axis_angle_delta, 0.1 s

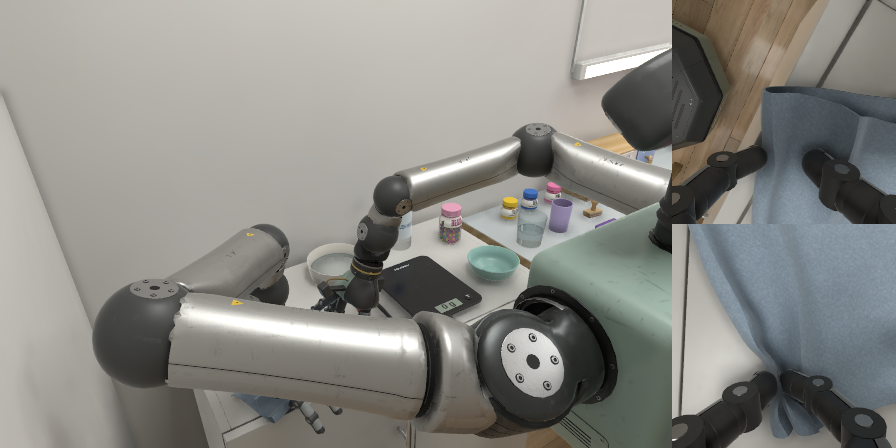R 502 197 829, 3 34 -94, 99 12 8, 0, tips 0 -13 145, 23 87 141, 0 4 148, -23 87 141. L 431 359 819, -3 -2 -100, 92 38 -3, 21, tips 0 21 144, 23 -102 129, 0 -18 146, -23 -103 129. Camera -175 542 1510, 78 -39 -49, -48 -88 -5

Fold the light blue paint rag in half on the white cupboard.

right position: 0.0 0.0 0.0; thumb: 0.0 1.8 -0.9; index: 0.0 0.0 0.0; middle: 0.0 -2.9 -1.8; ring: 0.0 0.0 0.0
left position: -0.1 0.0 -0.3; rotation: -0.20 0.98 -0.06 0.5; gripper: 1.5; thumb: 0.0 -0.3 0.0; index: 0.0 -0.1 -0.1; middle: 0.0 0.4 0.0; ring: 0.0 0.0 0.0
